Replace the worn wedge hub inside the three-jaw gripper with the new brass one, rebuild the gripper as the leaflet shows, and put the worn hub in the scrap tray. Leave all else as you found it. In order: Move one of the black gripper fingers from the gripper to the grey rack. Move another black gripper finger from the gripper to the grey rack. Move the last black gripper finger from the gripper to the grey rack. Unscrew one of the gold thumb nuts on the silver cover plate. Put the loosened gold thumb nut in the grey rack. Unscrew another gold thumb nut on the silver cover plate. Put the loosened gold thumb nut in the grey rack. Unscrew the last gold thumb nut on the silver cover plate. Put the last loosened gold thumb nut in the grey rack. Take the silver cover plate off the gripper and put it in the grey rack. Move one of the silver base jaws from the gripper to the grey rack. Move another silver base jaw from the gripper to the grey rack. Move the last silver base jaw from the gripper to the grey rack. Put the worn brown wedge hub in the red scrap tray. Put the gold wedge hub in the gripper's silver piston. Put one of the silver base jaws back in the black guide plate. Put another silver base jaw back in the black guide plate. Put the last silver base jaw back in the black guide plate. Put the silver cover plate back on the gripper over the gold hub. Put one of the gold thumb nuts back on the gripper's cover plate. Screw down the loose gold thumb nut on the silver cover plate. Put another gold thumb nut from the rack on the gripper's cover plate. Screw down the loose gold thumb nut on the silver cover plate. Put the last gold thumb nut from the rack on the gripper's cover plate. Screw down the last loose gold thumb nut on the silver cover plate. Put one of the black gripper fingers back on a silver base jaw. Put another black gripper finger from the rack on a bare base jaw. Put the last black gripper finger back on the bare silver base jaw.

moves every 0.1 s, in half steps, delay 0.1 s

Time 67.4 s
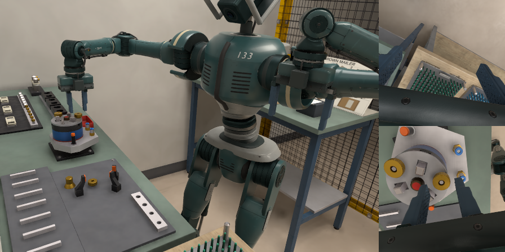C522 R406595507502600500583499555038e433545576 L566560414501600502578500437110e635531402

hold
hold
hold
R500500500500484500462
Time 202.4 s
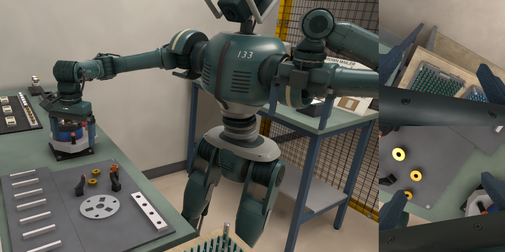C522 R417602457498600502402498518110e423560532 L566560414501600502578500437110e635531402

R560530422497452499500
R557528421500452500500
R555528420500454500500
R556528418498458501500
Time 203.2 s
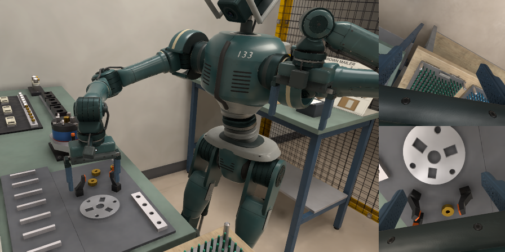C522 R442617422498600501412499453110e434566497 L566560414501600502578500437110e635531402

R516546477498484501500
R505528491
hold
hold
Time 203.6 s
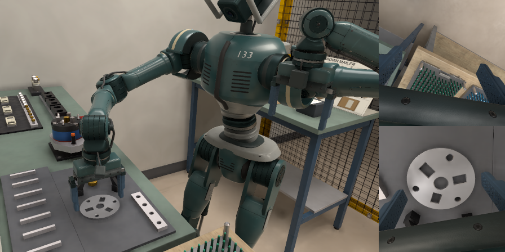C522 R445625417498600500417498444110e439569491 L566560414501600502578500437110e635531402

hold
R501510502
R501520502499498498500
R503522501
R503516501500500500500
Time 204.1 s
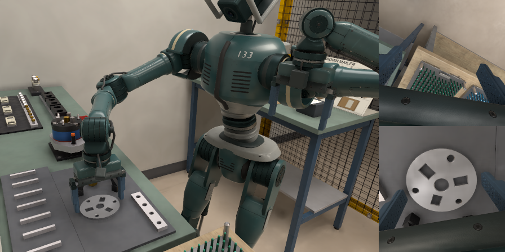C522 R445626417498600500417498444110e439570491 L566560414501600502578500437110e635531402

R503508501
R500502500
hold
hold
R500500500500500500460
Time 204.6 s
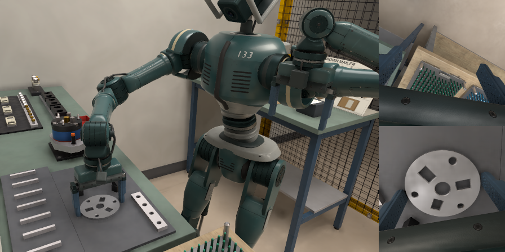C522 R445629417498600499417498444110e440571491 L566560414501600502578500437110e635531402

R500500500500500500460
R500500500500500500460
R500500500500500500490
R500496500500500500490
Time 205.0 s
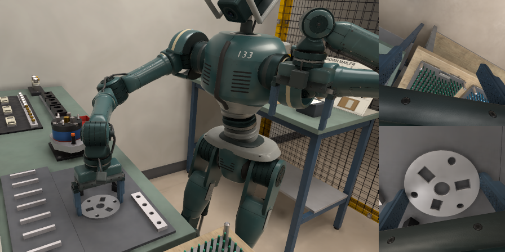C522 R445629417498600499417498444103e440571491 L566560414501600502578500437110e635531402

R500478500500500500490
R498454501
R495436504
R489430514
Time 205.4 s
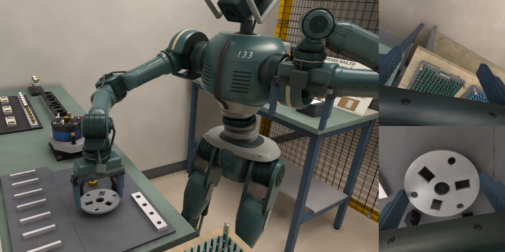C522 R445622417498600499417498444103e439569492 L566560414501600502578500437110e635531402

R475434541
R460444568
R448456585
R443466590
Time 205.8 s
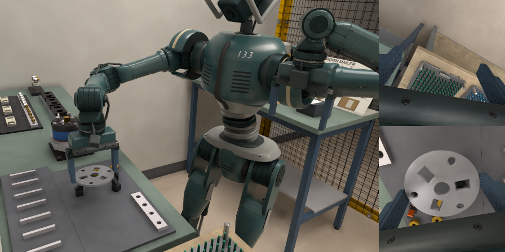C522 R438609428498600499417498444103e432563500 L566560414501600502578500437110e635531402

R444472591
R447474592
R448472590
R446470590
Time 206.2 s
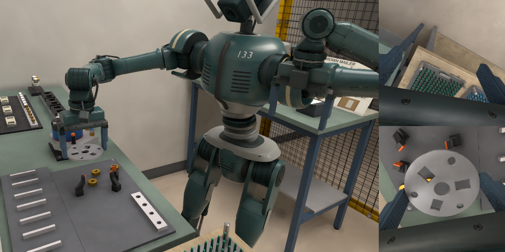C522 R426602448498600499417498444103e424560520 L566560414501600502578501437110e635531402

R447472592
R448474594502502499500
R447474592
R444472591
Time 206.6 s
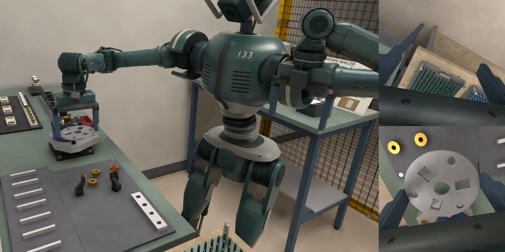C522 R414596468499600499417498445103e422556540 L566560414501600502578501437110e635531402

R444470591
R445472589
R443480590
R445488589
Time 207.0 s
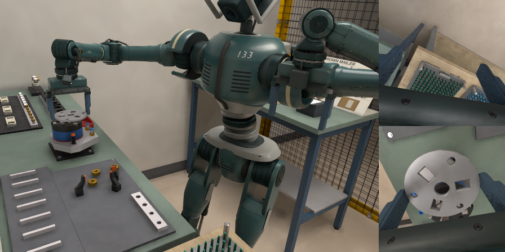C522 R402590488499600499417498444103e424551557 L566560414501600502578500437110e635531402

R457504572
R469520551
R484528526
R496526506
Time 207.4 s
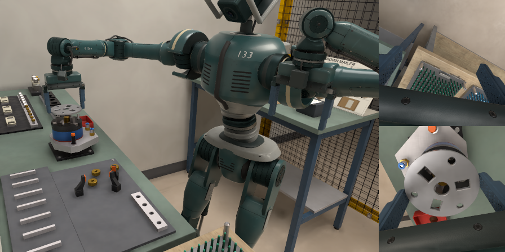C522 R394592502499600499417499444103e428548568 L566560414501600502578500437110e635531402

R500516500
hold
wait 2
R502500499
R502502495
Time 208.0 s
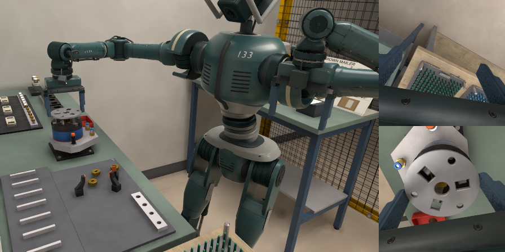C522 R393595502499600500417499445103e429548569 L566560414501600502578500437110e635531402

R500506496
R499510498
R500510500
R502510499
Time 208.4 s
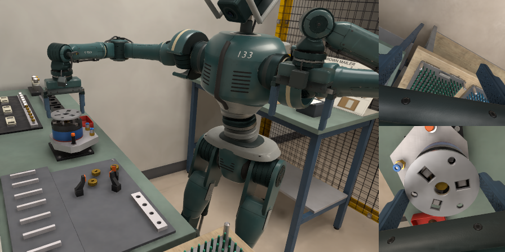C522 R393597502499600500417499445103e429549568 L566560414501600502578500437110e635531402

R502508499
R500508500
R499508498
R499508498
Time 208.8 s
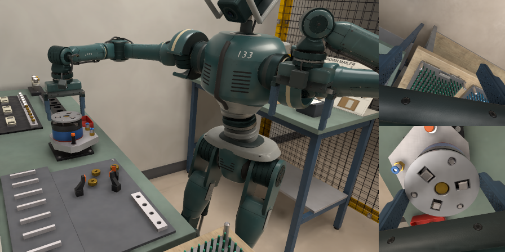C522 R393599502499600500417499445103e429549568 L566560414501600502578500437110e635531402

R500508500
R500510500
R500510500
R500510500
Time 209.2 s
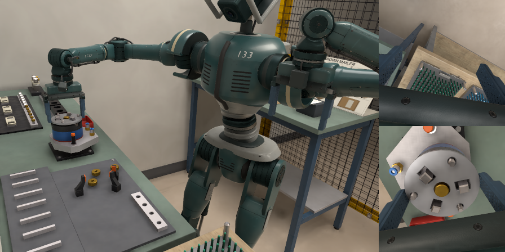C522 R393601502499600500417499445103e429549568 L566560414501600502578500437110e635531402

hold
hold
hold
R499504498500500500514
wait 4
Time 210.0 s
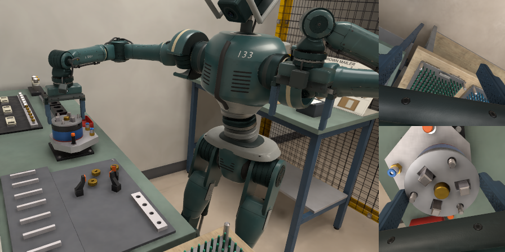C522 R393602502498600500417498445103e429550568 L566560414501600502578500437110e635531402

hold
R500504500
hold
R501484502
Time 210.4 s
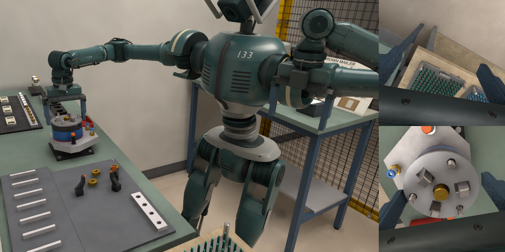C522 R393603501498600500417498445110e429550568 L566560414501600502578500437110e635531402

R498458501
R498454501
R500476500
hold
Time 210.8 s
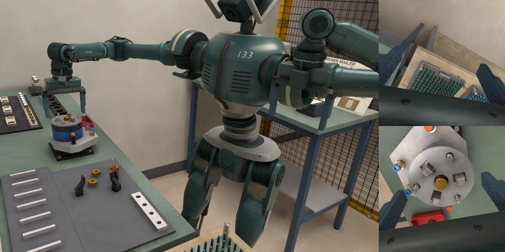C522 R393595502498600499417498445110e429549568 L566560414501600502578500437110e635531402

hold
R501484497500504500460
R507470492500508500460
R520476477500514500460
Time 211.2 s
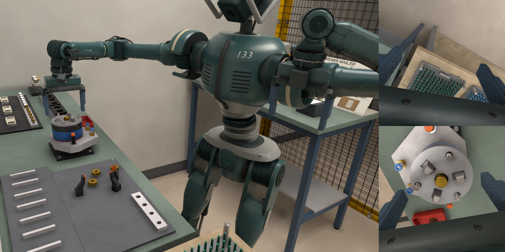C522 R393593501498600500416498446104e429549568 L566560414501600502578500437110e635531402

R534494459500522500460e490498480
R546514444500530500460e488506470
R555530434500534500460
R557542430500536500466
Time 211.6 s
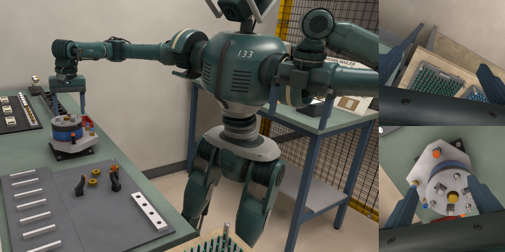C522 R402593492498600500407498463068e427549564 L566560414501600502578500437110e635531402

R557544430500538500500
R557546430500538500500
R557546430500538500500
R562546430499538498500
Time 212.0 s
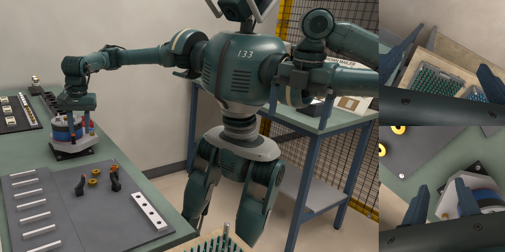C522 R415603477498600501400498491039e424555552 L566560414501600502578500437110e635531402

R561546433500538500500
R555550435498534501500
R550554443498530501500
R535554461500524500500
